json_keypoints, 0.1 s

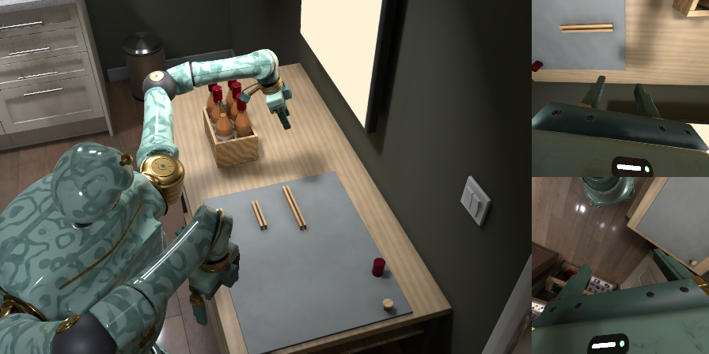R 346 45 1180, 0 0 -100, 0 100 0, 110. L 149 730 1092, 29 17 -94, -50 86 0, 52. Base. Camera 763 -486 2161, -35 63 -69, 88 48 -1
{"right": {"points": [345.7, 44.9, 1300.4, 345.8, -20.1, 1180.5, 345.8, 109.9, 1180.4]}, "left": {"points": [114.4, 709.7, 1205.0, 130.7, 761.4, 1092.0, 167.0, 699.3, 1091.7]}, "base": [0.0, 0.0, 0.000]}

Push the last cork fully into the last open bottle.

{"right": {"points": [345.8, 45.0, 1300.4, 345.9, -20.0, 1180.4, 345.9, 110.0, 1180.4]}, "left": {"points": [157.8, 683.7, 1190.3, 172.6, 733.8, 1076.4, 208.8, 671.7, 1076.5]}, "base": [0.0, -0.1, 0.000]}
